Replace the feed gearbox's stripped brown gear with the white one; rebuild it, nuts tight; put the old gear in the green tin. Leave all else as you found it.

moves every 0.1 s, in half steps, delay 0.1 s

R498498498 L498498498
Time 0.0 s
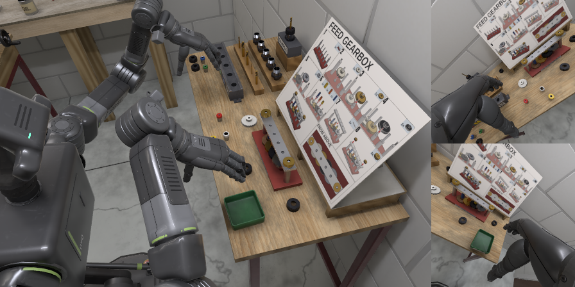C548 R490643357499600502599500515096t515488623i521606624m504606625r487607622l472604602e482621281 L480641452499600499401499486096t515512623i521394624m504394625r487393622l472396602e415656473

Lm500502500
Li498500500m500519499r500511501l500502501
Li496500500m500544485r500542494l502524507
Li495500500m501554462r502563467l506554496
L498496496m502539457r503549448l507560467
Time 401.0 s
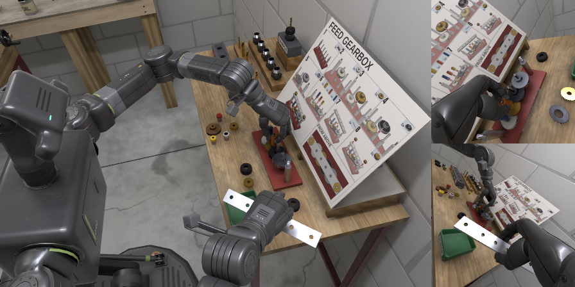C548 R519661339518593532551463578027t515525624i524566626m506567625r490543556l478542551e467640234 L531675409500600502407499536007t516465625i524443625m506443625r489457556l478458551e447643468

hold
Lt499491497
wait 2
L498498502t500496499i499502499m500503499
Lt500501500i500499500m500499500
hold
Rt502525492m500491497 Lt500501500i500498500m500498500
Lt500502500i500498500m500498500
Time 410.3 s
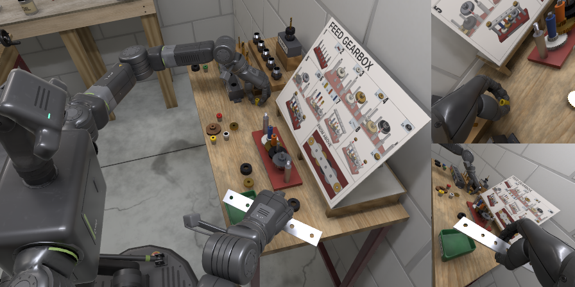C548 R519661339518593532551463578026t514525624i524566626m506567625r490543556l478542551e467639234 L524690466499600500402499521007t514465625i523444625m506442626r490458557l478459552e422650482

L498484498
Rt504525492 L498486496
L498482498
L498476498
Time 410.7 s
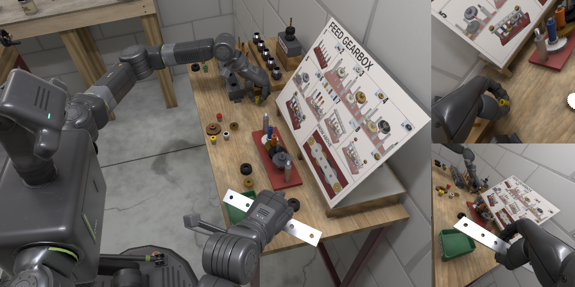C548 R519661339518593532551463578027t515525624i524566626m506567625r490543556l478542551e467639234 L524688466499600500402499521007t514465625i523444625m506442626r490458557l478459552e423649482

L498470500
L498466498
L498458498t501491497i500504499r499499499l500499500
L498452498
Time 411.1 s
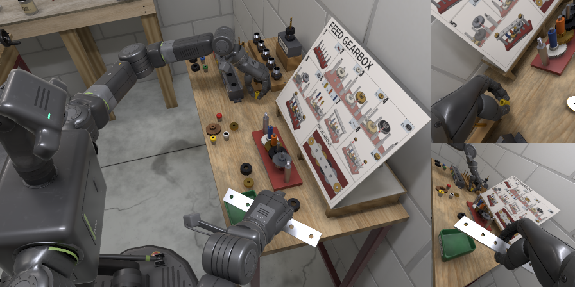C548 R519661339518593532551463578027t515525624i524566626m506567625r490543556l478542551e467639234 L524682467499600500402499521007t514465625i523444625m506442626r490458557l478459552e423648482

L500446500
L500440500
L500438496e514474495
L501436490500502500500i499505498l500500499
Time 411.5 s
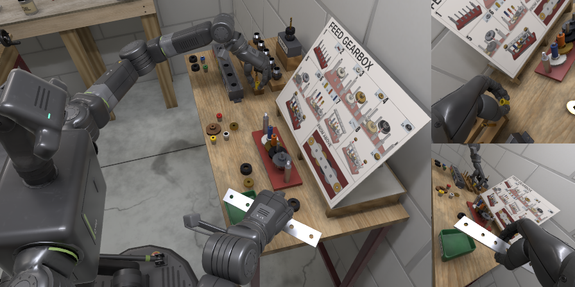C548 R519661339518593532551463578027t515525624i524566626m506567625r490543556l478542551e467639234 L524670467499600500402499521007t515465624i524444625m506442626r489458556l478458551e425645481

L500448474500504500500m500505497
L500462456500506500500t501491497
L504482444t501490497r500499500
L507494435500504500500
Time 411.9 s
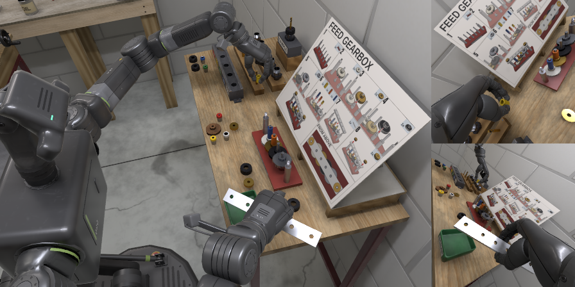C548 R519661339518593532551463578027t515525624i524566626m506567625r490543556l478542551e467640234 L525660460499600500403499524007t514465624i524444625m506442625r489457556l478458551e429641479

L507500433500506500500
L505498433500506500500i498505499
L505496433500504500500t501489497m500505498
L505496435500504500500e521492486
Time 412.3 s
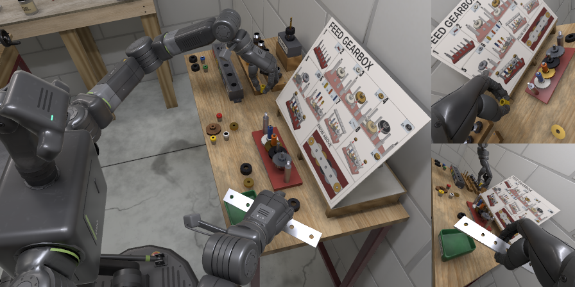C548 R520661339518593532551463578027t515525624i524566626m506567625r490543556l478542551e467640234 L527660446499600500404499527007t514465624i524444626m506442625r490457556l478458551e433640477

L503498436500506500500e521490486
L503496436500506500500i499506498m500506498
L503498436498504500500t501489496
L505494435498504498500
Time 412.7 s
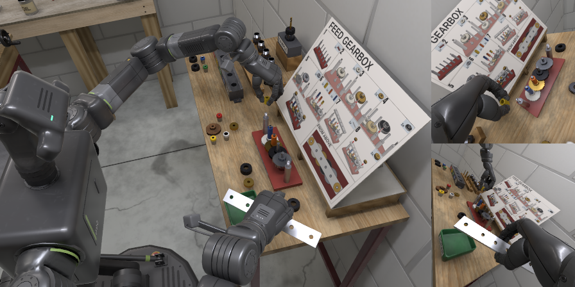C548 R519661339518593532551463578027t515525624i524566626m506567625r490543556l478542551e467640234 L528660432498600500405499531007t514464624i524444626m506442625r490457556l478458551e438639474

L505496435500506498500
L503494436500506500500
L503496436500504500500
L505496437500504500500
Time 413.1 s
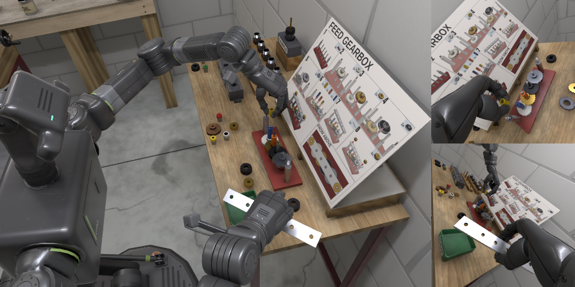C548 R519661339518593532551463578027t515525624i524566626m506567625r490543556l478542551e467640234 L530660419499600499406499534006t514464624i524444626m506442626r490457556l478458551e444638470

L507498437500504500500
L507498439e528488472
L504502446
L502506456
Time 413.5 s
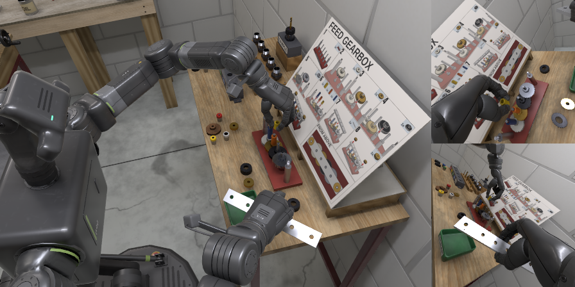C548 R520661339518593532551463578027t515525624i524566626m506567625r490543556l478542551e467640234 L532660407498600500407499536006t514464624i524444626m506442626r490457556l478458551e451637465

L500516470
L499524484
L498524494
L496520500
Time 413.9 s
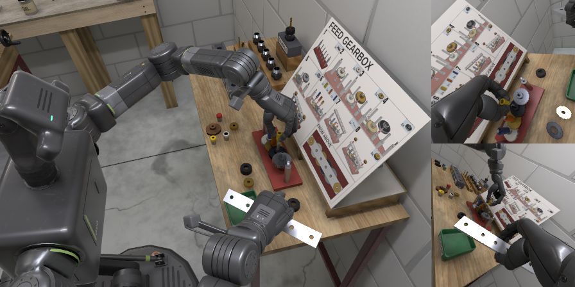C548 R519661339518593532551463578027t515525624i524566626m506567625r490543556l478542551e467640234 L533663400499600500407499536006t514464624i524444626m506442626r490457556l478458551e454637462

L496512502
L498506502
hold
L498500500
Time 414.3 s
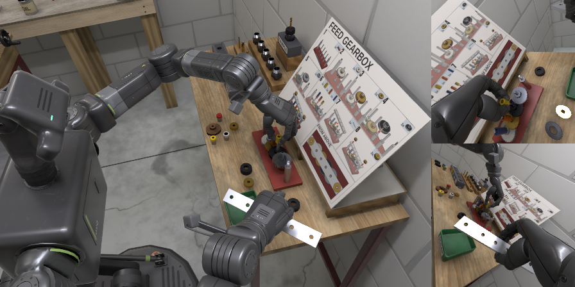C548 R519661339518593532551463578027t515525624i524566626m506567625r490543556l478542551e467640234 L533667400499600499407499536006t514464624i524444626m506442626r490457556l478458551e453639462

hold
hold
Lt502489497i498507497
hold
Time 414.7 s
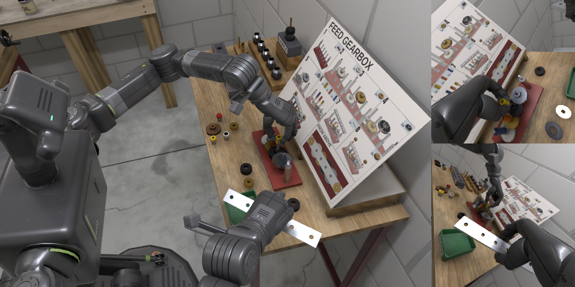C548 R519661339518593532551463578027t515525624i524566626m506567625r490543556l478542551e467640234 L533667400499600499407499536006t514464624i524444626m506442626r490457556l478458551e453639462

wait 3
L498498502
hold
hold
Rt502525492
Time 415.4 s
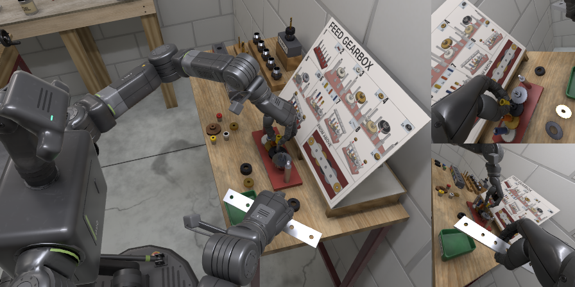C548 R519661339518593532551463578027t515525624i524566626m506567625r490543556l478542551e467640234 L533667400499600499407499536006t514465624i524445625m506442625r490457556l478458551e453639462

hold
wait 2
L498500500
L496502500
L496502500
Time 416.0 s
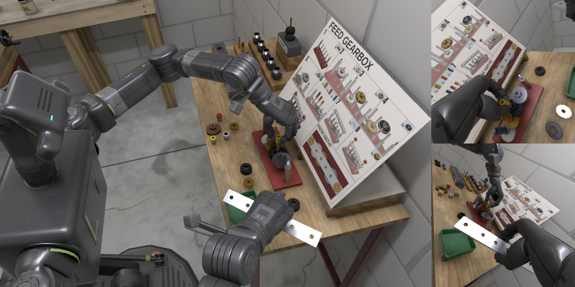C548 R519661339518593532551463578027t515525624i524566626m506567625r490543556l478542551e467640234 L533667400499600499407499536006t514465624i524445625m506442625r490457556l478458551e453639462

L498502500
L498502500
L498502500
L498502500
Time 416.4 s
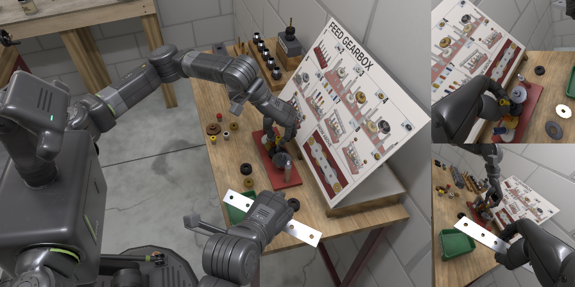C548 R519661339518593532551463578027t515525624i524566626m506567625r490543556l478542551e467640234 L533668400499600499407499536006t514465624i524445625m506442625r490457556l478458551e453640463

L498504500
L498504500t502490497i499505498
L498504500t502492498i499504499m500504498
L498506500
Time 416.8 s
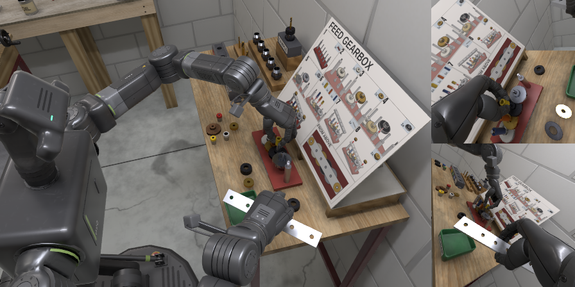C548 R519661339518593532551463578027t515525624i524566626m506567625r490543556l478542551e467640234 L533669400499600500407499536006t515465624i524445625m506442625r490457556l478458551e453640463

L498508500l501500501
L498510500
L498510500
L498510500
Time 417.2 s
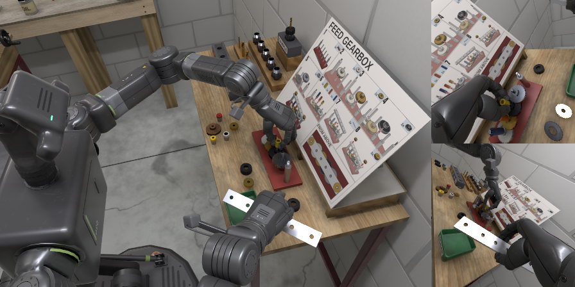C548 R519661339518593532551463578027t515525624i524566626m506567625r490543556l478542551e467640234 L533671400499600500407499536007t515465625i524444626m507442625r490457556l478458551e453642463

L498508502
L498508502
L498508500
L498508500
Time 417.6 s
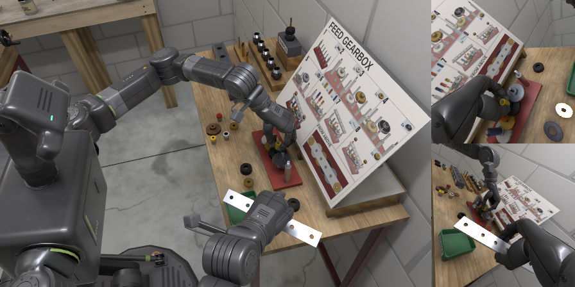C548 R519661339518593532551463578027t515525624i524566626m506567625r490543556l478542551e467640234 L533674400499600500407499536007t515465625i524444626m507442625r490457556l478458551e453643463

L496506500
L496504500
L496502500
L498504500
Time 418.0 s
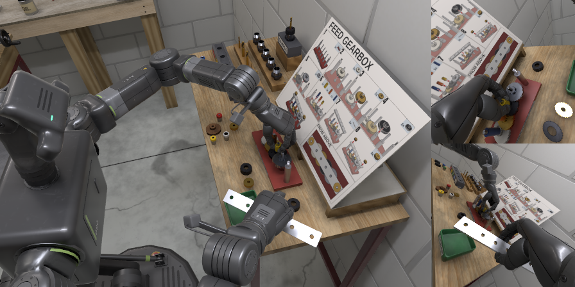C548 R519661339518593532551463578027t515525624i524566626m506567625r490543556l478542551e467640234 L533676400499600499407499536007t515465625i524444626m507442625r490457556l478458551e453644463

L498498500t501491497i499506498m499505498
Lt501490497
Lm500505498
hold
hold
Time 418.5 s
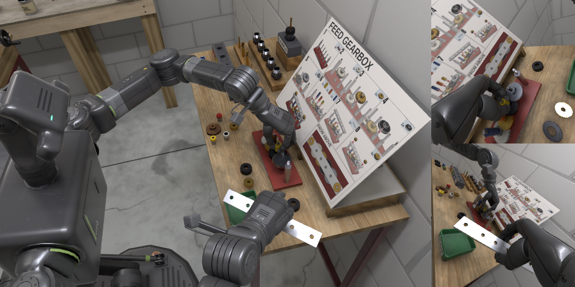C548 R520661339518593532551463578027t515525624i524566626m506567625r490543556l478542551e467640234 L533676400499600499407499536006t515465624i524444626m506442625r490457556l478458551e453644463

hold
Lt500493498i498504499m500503499
Lt500498500i500501500m500501500
Lt500501500i500499500m500499500
Lt500501500m500499500
Lt500502500i500498500m500498500
Lt500502500i500497500m500497500
Lt500506500i500491500m500493500r500501502l500501501
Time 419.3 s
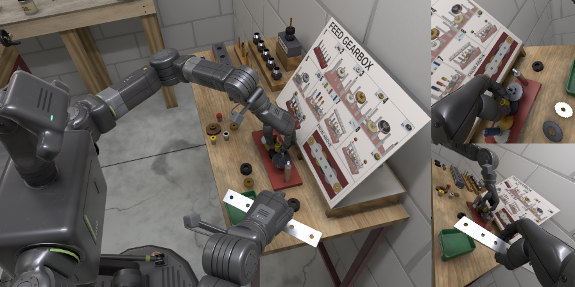C548 R519661339518593532551463578027t515525624i524566626m506567625r490543556l478542551e467640234 L533676400499600499407499536011t515467625i524443626m507440626r490457556l478458551e453644463

Lt500507500i500487499m500491500r500502503l500502503
Li500488499m500495500r501503504l501503504
Li499495500r500502504l501501505
Li499501501r500502504
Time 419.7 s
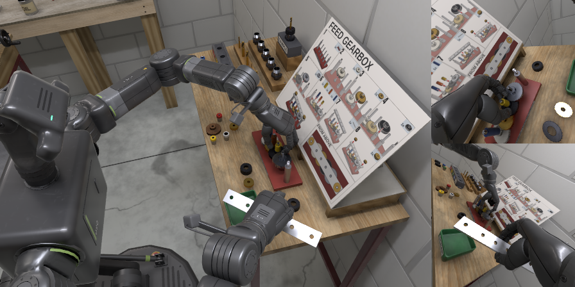C548 R519661339518593532551463578027t515525624i524566626m506567625r490543556l478542551e467640234 L533676400499600499407499536028t515474625i524430625m507432626r490459560l478461554e453644463

Lr500500502l500500503
Li500503500r500500502
L498496500r500500502l500500502
L498494500r500500502
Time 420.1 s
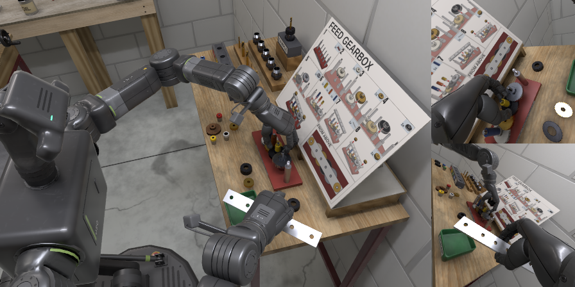C548 R519661339518593532551463578027t515525624i524566626m506567625r490543556l478542551e467640234 L533676400499600499407499536028t515475625i523431626m507432625r490460563l479461558e453644463

L498486500
L498480500r500499501
L496480500
L496482500
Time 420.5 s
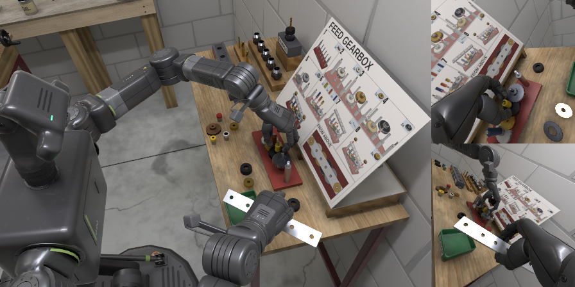C548 R519661339518593532551463578027t515525624i524566626m506567625r490543556l478542551e467640234 L533673400499600499407499536027t515475625i524432626m507432625r490460566l478461560e453643463

L498472500
L498460500
L494448506
L487444515500502498500
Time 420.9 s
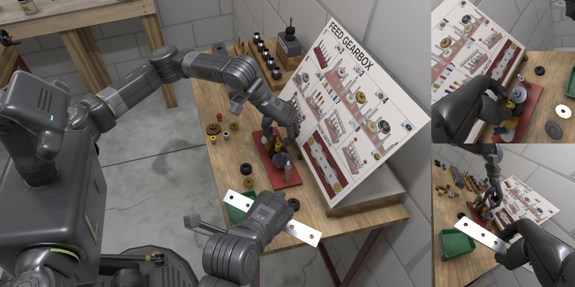C548 R520661339518593532551463578027t515525624i524566626m506567625r490543556l478542551e467640234 L532667400499600499407499536027t515475625i524432626m507432625r490459566l479461560e453640463

L473456536497500492500
L460474553495500486500
L455488564493500483500e427514562
L455494564493498483500
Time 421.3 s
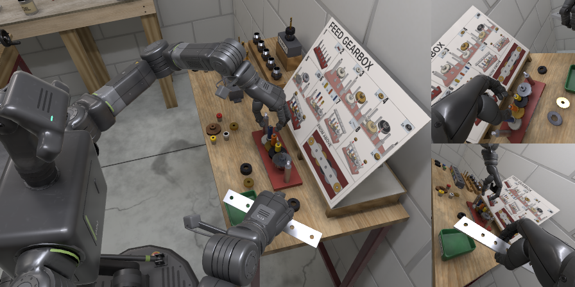C548 R519661339518593532551463578027t515525624i524566626m506567625r490543556l478542551e467640234 L527659408506600497407507536027t515475625i524432626m507432625r490459566l479461560e447639468

L455498564493498483500
L457502562493500483500
L457500562493500483500
L455498562493498483500
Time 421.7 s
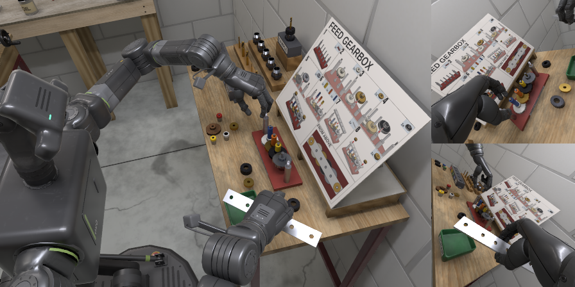C548 R519661339518593532551463578027t515525624i524566626m506567625r490543556l478542551e467640234 L519659420518598493408520535027t515475625i524432626m507432625r490459566l479461560e428643480

L455498562493498483500
L455500562493500485500
L458500557493500485500
L464500553493500485500
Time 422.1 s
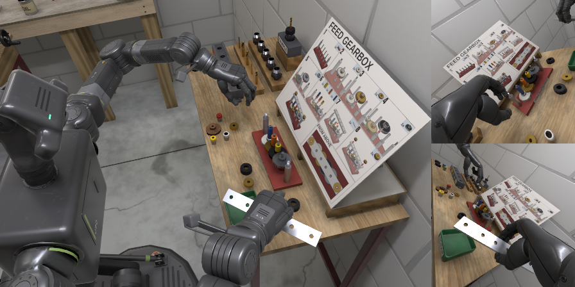C548 R519661339518593532551463578027t515525624i524566626m506567625r490543556l478542551e467640234 L509658433531594488412533533027t515475625i524432626m507432625r490459566l479461560e408646486

L469500545495500486500
L475500534495498490500
L484500521498498494500
L489498513498500496500
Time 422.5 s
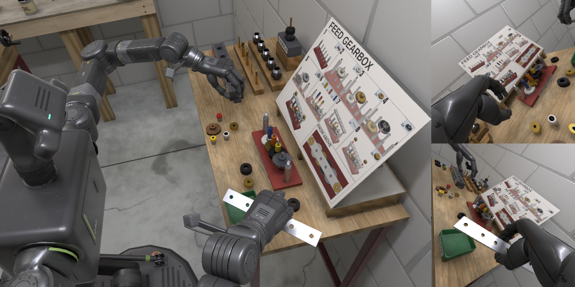C548 R519661339518593532551463578027t515525624i524566626m506567625r490543556l478542551e467640234 L502659443541590485415544530027t515475625i524432626m507432625r490459566l479461560e392645487

hold
L496498500
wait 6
L498498496
hold
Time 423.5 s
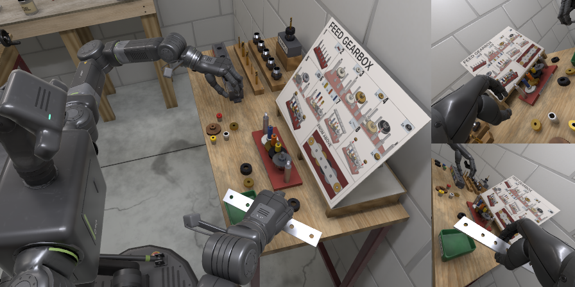C548 R519661339518593532551463578027t515525624i524566626m506567625r490543556l478542551e467640235 L501659444542589484416545530027t515475625i524432626m507432625r490459566l479461560e389645486

hold
hold
R498496500
R498496504500502500500
R499496510498504502500
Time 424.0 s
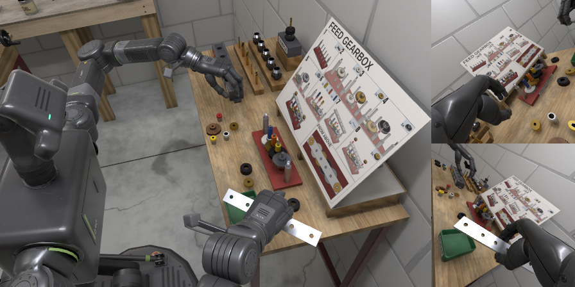C548 R519661340518593532551463578027t515525624i524566626m506567625r490543556l478542551e467640235 L501659444542589484416545530027t515475625i524432626m507432625r490459566l479461560e389645486

R499496516498506502500
R500496522498508504500
R498496526496510504500
R499492532496512504500
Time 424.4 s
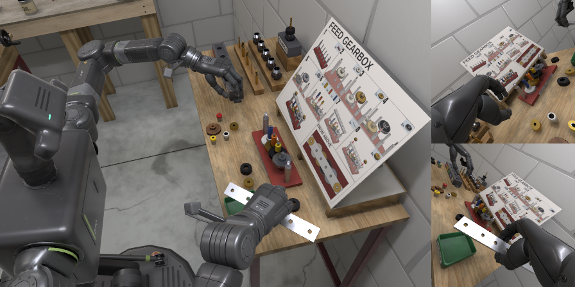C548 R520661344517594530556466576027t515525624i524566626m506567625r490543556l478542551e470638238 L501659444542589484416545530027t515475625i524432626m507432625r490459566l479461560e389645486

R499492536496516504500
R501494542496518506500
R502494548494518506500
R500492550494518506500
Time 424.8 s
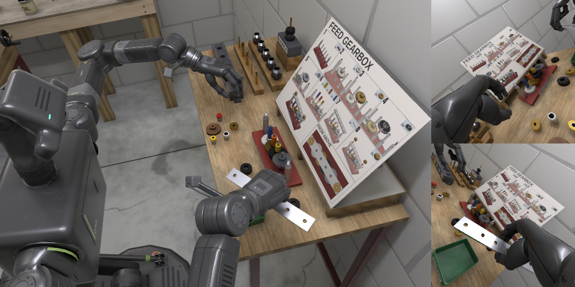C548 R520660352516595525566471569027t515525624i524566626m506567625r490543556l478542551e477635246 L501659444542589484416545530027t515475625i524432626m507432625r490459566l479461560e389645486

R498492550495518508500 L498496498
R498494548495518508500 L498496498
R500492548494520506500
R502492548496520506500
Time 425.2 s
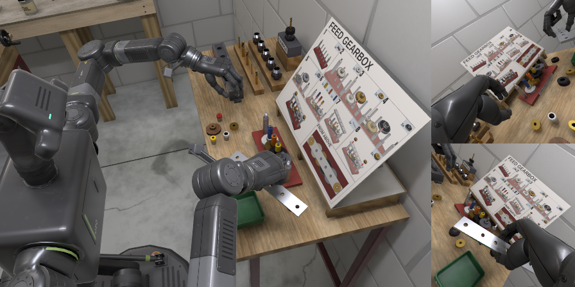C548 R520659362514597519575477562027t515525624i524566626m506567625r490543556l478542551e484630260 L501659444542589484416545530027t515475625i524432626m507432625r490459566l479461560e389645486

R502492550497518508500
R502492550495518508500e516470575
R504490550494520506500
R506490550494520506500
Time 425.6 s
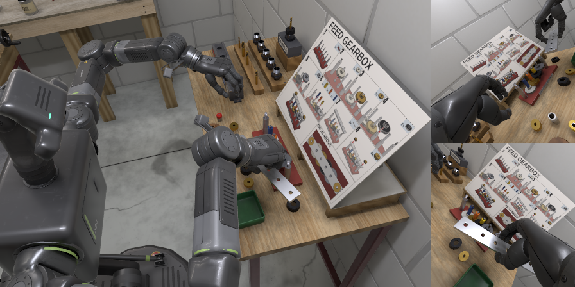C548 R520658374510599513585485550027t515525624i524566626m506567625r490543556l478542551e489625275 L501659444542589484416545530027t515475625i524432626m507432625r490459566l479461560e389645486

R506492550495518508500
R512494547495518508500
R516494547496520506500
R520496547496518506500
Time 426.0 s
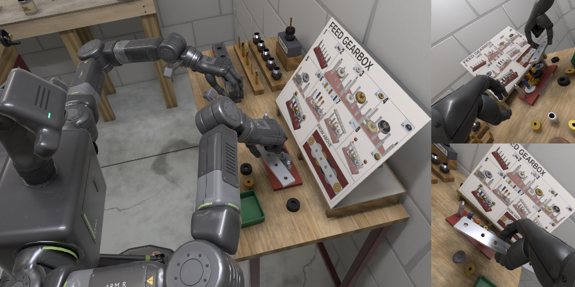C548 R522657385505600507592493538026t515525624i524566626m506567625r490543556l478542551e490621292 L501659444542589484416545530027t515475625i524432626m507432625r490459566l479461560e389645486

R522496546494518506500
R522496544494518506500
R522494544496518506500
R519496541498512504500
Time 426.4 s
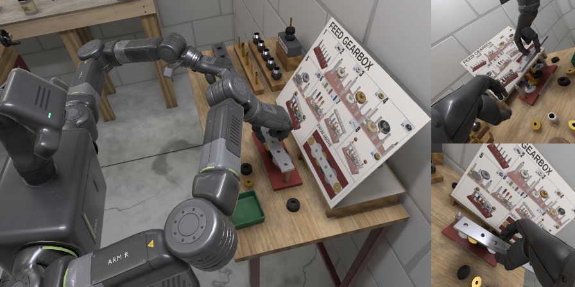C548 R526657395500600503597499525026t515525624i524566626m506567625r490543556l478542551e488619309 L501659444542589484416545530027t515475625i524432626m507432625r490459566l479461560e389645486

R517498541
R517504535
R514512529
R509518517
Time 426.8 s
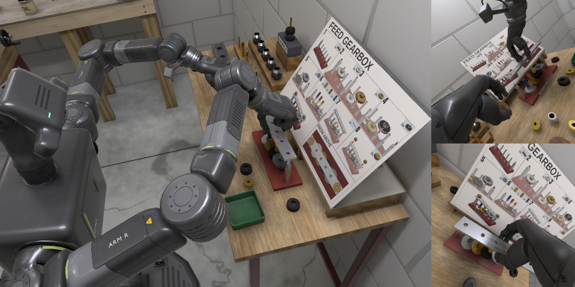C548 R530658404499600502598501521026t515525624i524566626m506567625r490543556l478542551e484620322 L501659444542589484416545530027t515475625i524432626m507432625r490459566l479461560e389645486

R503522508
R500518500
R500516498
R500510496
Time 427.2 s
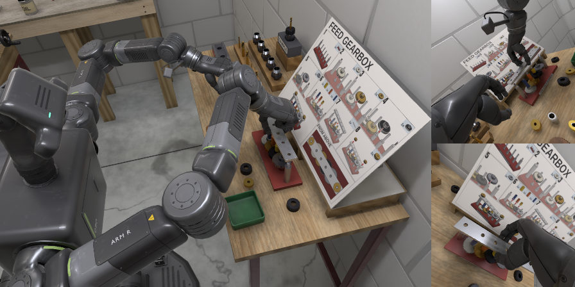C548 R531663406499600502598500521026t515525624i524566626m506567625r490543556l478542551e484623325 L501659444542589484416545530027t515475625i524432626m507432625r490459566l479461560e389645486

R498504498
hold
R498498498
hold
hold
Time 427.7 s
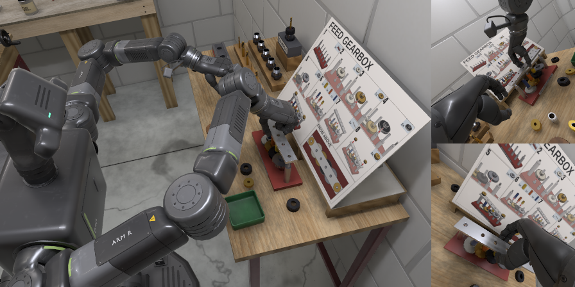C548 R532665406499600503598500521026t515525624i524566626m506567625r490543556l478542551e485624325 L501659444542589484416545530027t515475625i524432626m507432625r490459566l479461560e389645486

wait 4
R498498496502502500500
R498500494t504525492i498486496
R498502494504502500500
R500500496504502500500
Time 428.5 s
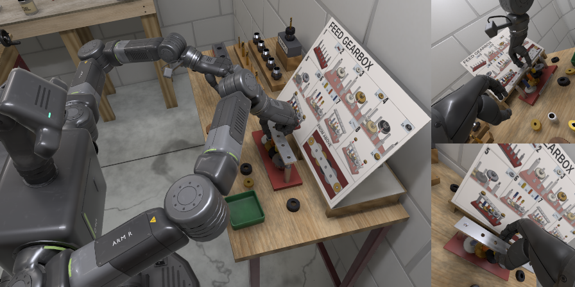C548 R532665406499600504598500520026t515525624i523566626m506567625r490543556l478542551e485624324 L501659444542589484416545530027t515475625i524432626m507432625r490459566l479461560e389645486

R500500496
R498498498502500500500
hold
hold
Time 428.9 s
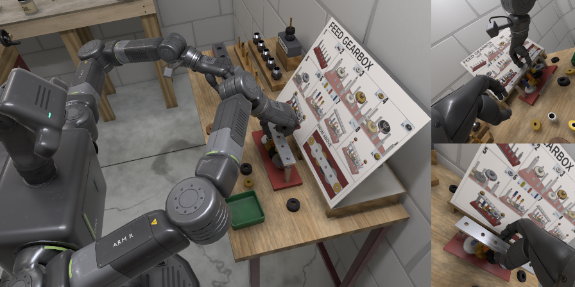C548 R532666406499600506598500520026t516525624i523567626m506567625r490543556l478542551e485625323 L501659444542589484416545530027t515475625i524432626m507432625r490459566l479461560e389645486

hold
hold
hold
Rt502525492m500491497
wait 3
